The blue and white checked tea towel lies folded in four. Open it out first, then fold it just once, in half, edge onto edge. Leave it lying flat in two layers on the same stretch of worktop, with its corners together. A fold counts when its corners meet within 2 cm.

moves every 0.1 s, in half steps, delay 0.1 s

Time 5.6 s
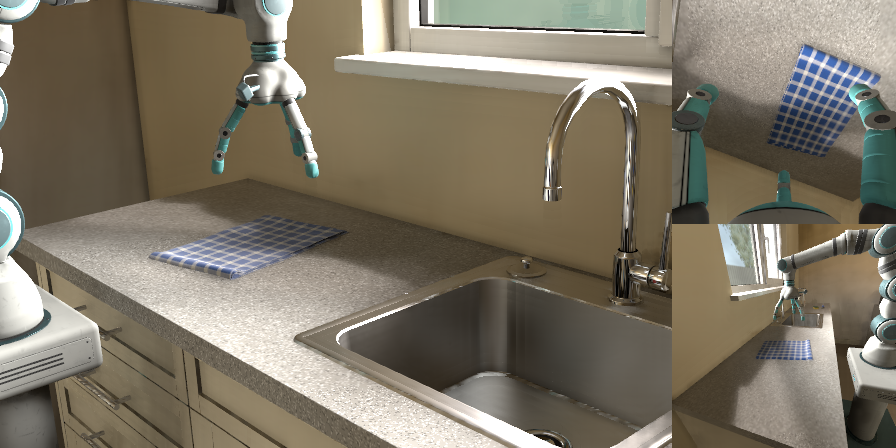C517 R466588640500600500437500577184t500394679i591553679m409553679e371505592

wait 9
R499502502500498500500t500501500i499500500m501500500
R491516516500486500500t500512500i490494500m510494500
R480530528500474500500
R478536534500470500500t500510499i491495499m509495499
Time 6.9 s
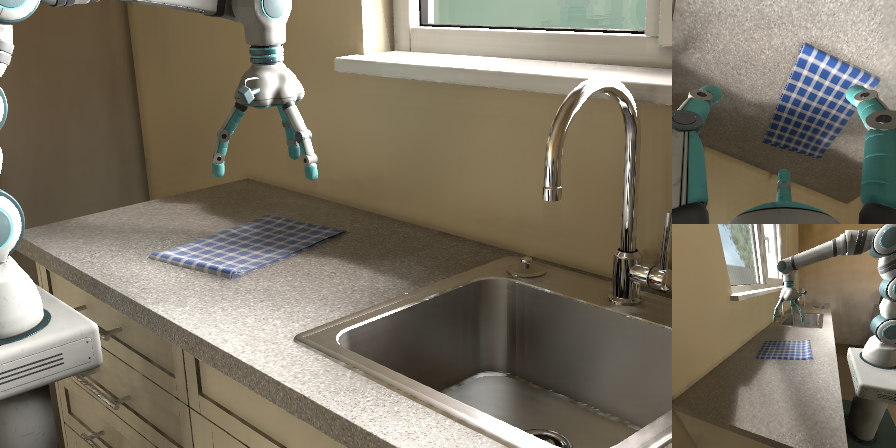C517 R465590642500600500431500572176t500402679i585549680m415549680e371505593

R477534536500470500500t500507499i491495499m509495499
R477536536500468500500t500506500i490494500m510494500
R477536536500468500500t500506500i490494500m510494500
R478536534502470501500t500506500i490494500m510494500
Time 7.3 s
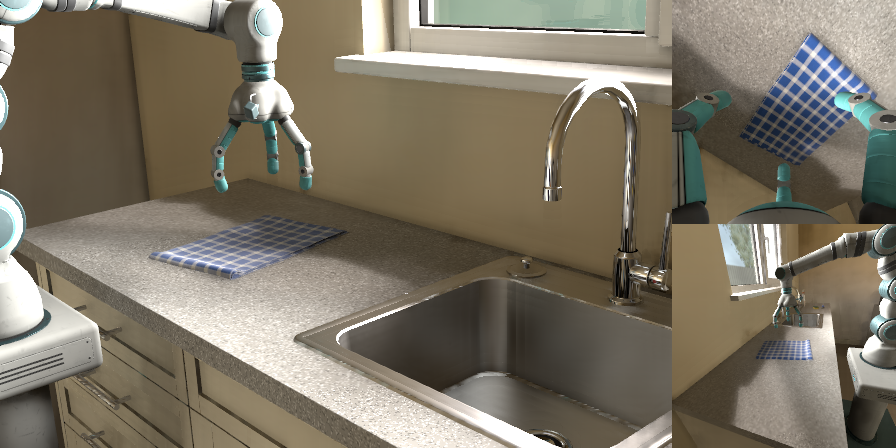C517 R460598650500600499416500554151t500412679i573542679m427542679e371506595

R478536534502470501500t500507500i496498500m504498500
R478536534500470500500t500508500i496498500m504498500
R480536535501470498500i499500500m501500500
R481538533503474499500t500503501i489494500m511494500
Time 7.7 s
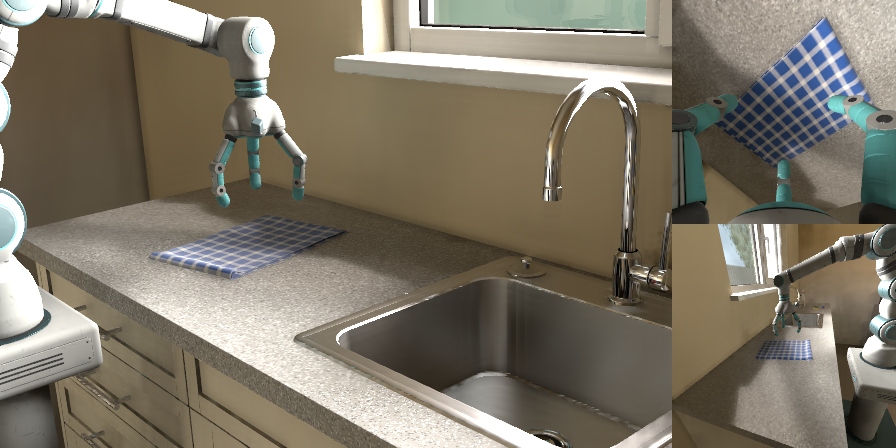C517 R456605657500600499406500535136t500420679i566538679m433538679e371507598

R480540528502478501500t500501500i499499500m501499500
R483542523500484500500t500504500i495497500m505497500
R487542518500490500500t500502500i504502500m496502500
R489546515t500501500
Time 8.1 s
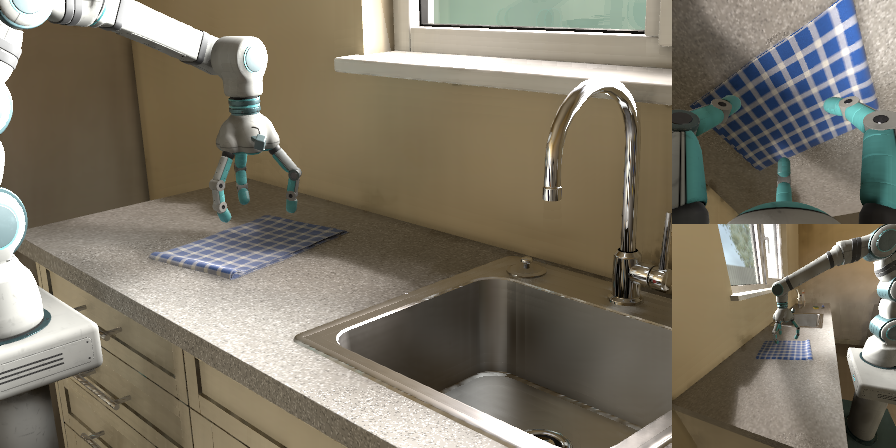C517 R452614663500600499402500519126t500424679i561536679m439536679e372508601

R488544512
R494526508
R499506502
hold
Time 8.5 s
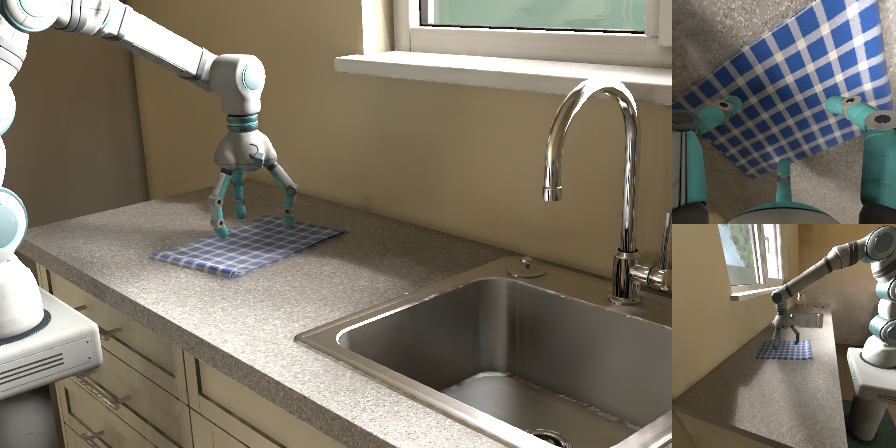C517 R450623666500600500401500517129t500425679i564537679m436537679e374510604

hold
R500518500
R500534500
R500534500
